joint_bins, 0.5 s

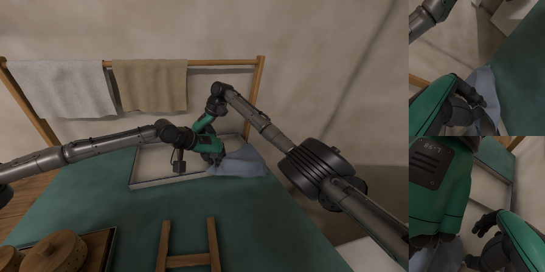R joints 83 9 -49 47 71 -94 -56, 619 -66 71, -2 -25 -97, 7 97 -25, 40, tips 15 19 125, 24 74 125, 7 75 126, -10 41 66, -21 39 59. L joints 90 30 -88 94 94 -37 -30, 522 -88 66, 26 -21 -94, -5 97 -23, 0, tips 14 -40 125, 25 -49 125, 6 -53 126, -9 -40 58, -21 -40 53. Torso joints 241. Base. Head -6 26. Camera 149 -9 423, 83 -9 -55, -10 -100 1

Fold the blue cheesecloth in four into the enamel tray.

130 130 120 128 137 134 130 107 128 128 128 128 128 128 128 128 128 128 128 128 128 128 128 129 130 125 130 126 131 131 1 128 128 128 128 128 128 128 128 128 128 126 127 128 127 127 130 128 128 128 128 128
